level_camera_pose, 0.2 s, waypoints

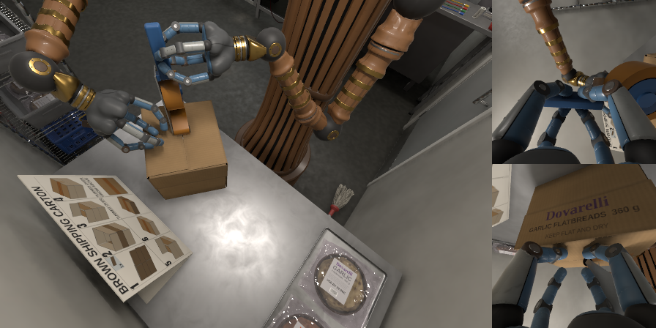R -223 581 370, 67 74 -4, 56 -47 68, 46, tips 0 -30 176, 32 4 178, 0 36 179, -36 0 179. L -172 389 479, -97 3 -25, -13 78 62, 24, tips 0 23 175, 22 5 176, -1 -21 176, -20 -5 175. Base. Camera 1700, 8 89 44, 100 -9 0
R444645343567574496556453568046t500500500i500500500m500500500r500500500 L457597370403503475487578562024t500500500i500500500m500500500r500500500 B500500500

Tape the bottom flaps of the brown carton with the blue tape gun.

R444647343567574497556453568053t500492503i504495502 L457597361403504475487577562010t496477485i469476477m521530478r529524477
